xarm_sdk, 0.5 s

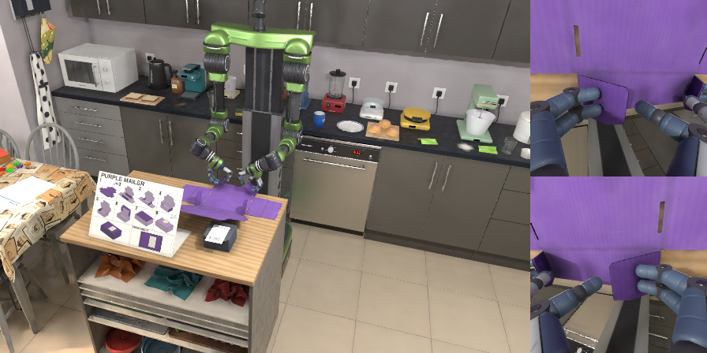R 407 -71 38, 0 31 -95, 0 -95 -31, 42, tips 0 -29 130, 12 29 132, -12 31 133. L 409 68 38, -1 -31 -95, -1 -95 31, 43, tips 0 29 129, 12 -32 134, -12 -29 132. Base. Camera 2192 637 1249, -82 -22 -52, -28 96 4
right.set_servo_cartesian([407.5, -71.4, 37.8, -161.7, 0.0, -0.1])
right.set_gripper_position(285)
right.move_thumb(0.0, -29.0, 129.7)
right.move_index(11.5, 29.3, 131.9)
right.move_middle(-11.5, 31.5, 133.0)
left.set_servo_cartesian([408.9, 67.6, 37.8, 161.8, 0.2, -0.4])
left.set_gripper_position(287)
left.move_thumb(0.0, 29.0, 128.9)
left.move_index(11.5, -32.0, 133.6)
left.move_middle(-11.5, -29.2, 132.0)
base.move(0.0, 0.0, 0.0)

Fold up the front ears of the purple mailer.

right.set_servo_cartesian([407.1, -58.7, 16.4, -155.2, -0.1, 0.0])
right.set_gripper_position(265)
right.move_index(11.5, 28.5, 130.7)
right.move_middle(-11.5, 26.6, 129.8)
left.set_servo_cartesian([407.2, 55.0, 16.3, 154.9, 0.1, -0.4])
left.set_gripper_position(267)
left.move_thumb(0.0, 28.8, 128.7)
left.move_index(11.5, -27.4, 130.3)
left.move_middle(-11.5, -28.2, 130.9)
base.move(-0.1, -0.1, 0.0)
